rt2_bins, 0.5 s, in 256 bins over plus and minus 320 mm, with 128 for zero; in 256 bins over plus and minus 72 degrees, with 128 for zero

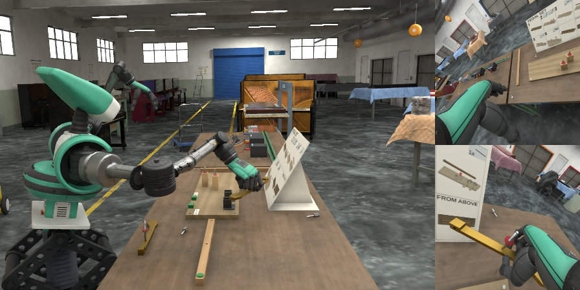R 619 -340 947, 18 12 -98, 54 -84 0, 6, tips 18 32 107, 18 60 109, 6 45 63, -10 43 56, -22 42 51. L 420 352 1216, 0 0 -100, -100 0 0, 96, tips 15 12 123, 21 -106 124, 4 -106 125, -13 -107 122, -28 -104 102. Base. Camera -64 -1533 1376, 41 89 -18, 91 -42 -2

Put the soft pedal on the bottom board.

0 128 128 128 128 128 128 255 128 128 128 128 128 128 128 128 128 128 128 128 128 128 128 128 128 128 128 128 128 0 128 128 128 128 128 128 128 128 128 128 128 128 128 128 128 128 167 115
